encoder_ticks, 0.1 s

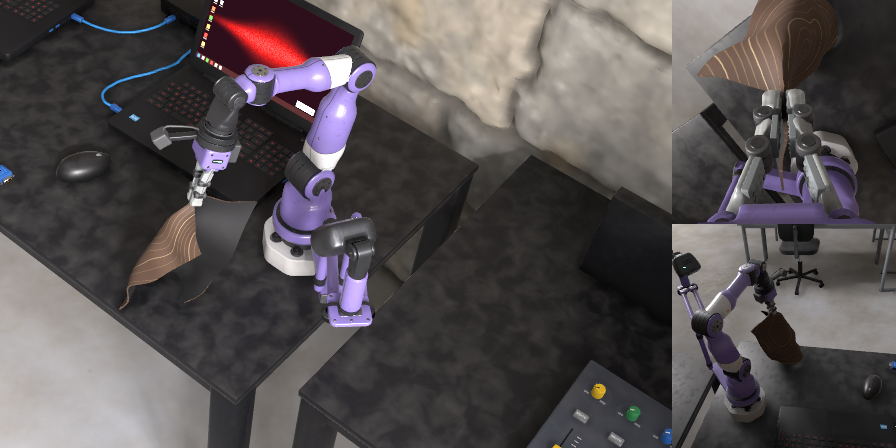R joints -28 -21 107 -1 78 -165, 215 116 1014, 24 13 -96, 25 -96 -7, 3. Camera 287 1290 2234, -18 -66 -73, -98 13 12
1731,1804,3268,2032,2935,171,3

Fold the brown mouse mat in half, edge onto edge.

1712,1799,3233,2078,2966,152,0
